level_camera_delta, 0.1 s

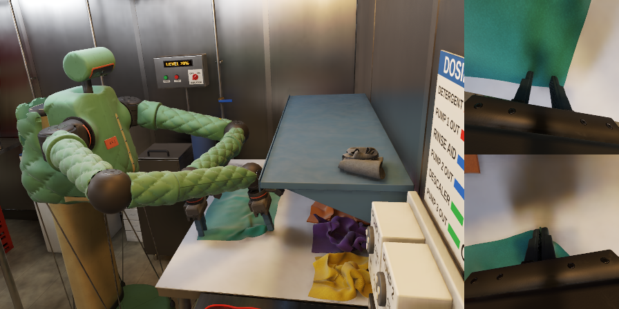R 84 722 1194, 27 96 -7, -22 -1 -98, 3. L -165 732 1213, 11 99 -1, -18 1 -98, 30. Base. Camera 1646, -3 34 94, 100 8 0

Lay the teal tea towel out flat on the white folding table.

R505500499500500500498 L500503500500500500501 B500500500
